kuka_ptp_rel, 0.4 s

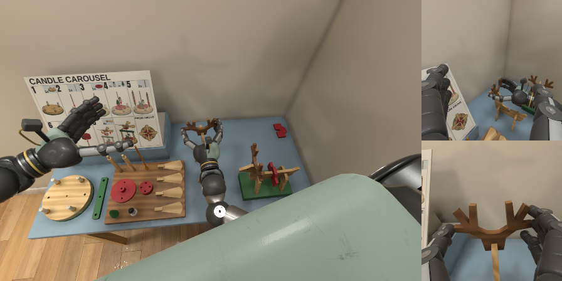R joints -13 12 -42 110 55 -3 88, 529 -152 214, 98 -19 -3, -19 -98 0, 119, tips 0 -68 145, 23 62 147, 0 69 146, -23 55 149. L joints 4 30 10 126 -67 11 138, 476 97 414, 36 -93 -7, -93 -36 -5, 126, tips 0 76 145, 23 -74 147, 0 -74 147, -23 -74 147. Torso joints 864. Base. Camera 118 -25 778, 51 -21 -83, -37 -93 0

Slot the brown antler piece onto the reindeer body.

R: PTP_REL {A1 0.38, A2 0.29, A3 -0.54, A4 -1.43, A5 0.52, A6 0.54, A7 1.27}
R: GRIP(104.6)
R: SET_thumb({thumb_x 0.0, thumb_y -2.0, thumb_z -1.0})
R: SET_index({index_x 0.0, index_y 1.3, index_z -1.0})
R: SET_middle({middle_x 0.0, middle_y 2.3, middle_z -0.5})
R: SET_ring({ring_x 0.0, ring_y 1.4, ring_z 0.0})
L: PTP_REL {A1 0.11, A2 0.02, A3 0.01, A4 0.06, A5 -0.02, A6 -0.02, A7 0.17}
SET_torso({t1 -0.9})
